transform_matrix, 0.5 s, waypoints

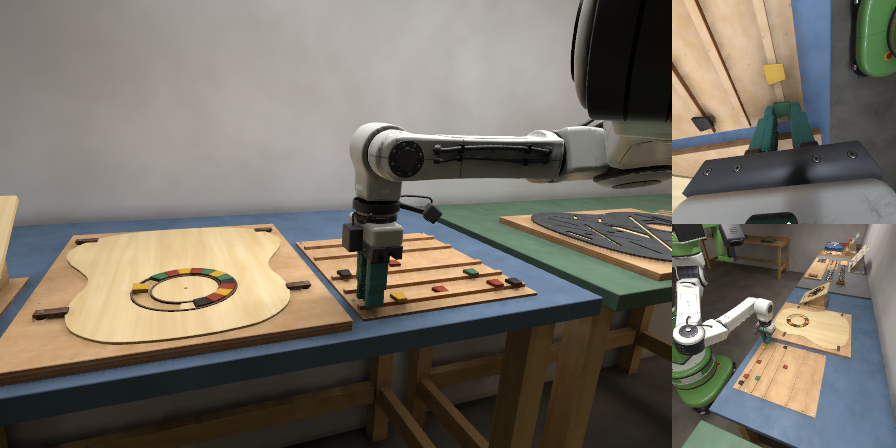R 690 -3 15, 0 0 -100, -100 9 0, 22. Base. Camera 167 315 295, 87 -42 -27, -43 -90 4
matrix: -0.091 -0.996 0.001 0.690 -0.996 0.091 0.002 -0.003 -0.002 -0.001 -1.000 0.015; gripper: 0.022
base: 0.000 0.000 0.000

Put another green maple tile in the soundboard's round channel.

matrix: -0.065 -0.998 0.001 0.692 -0.998 0.065 0.002 0.004 -0.002 -0.001 -1.000 0.028; gripper: 0.012
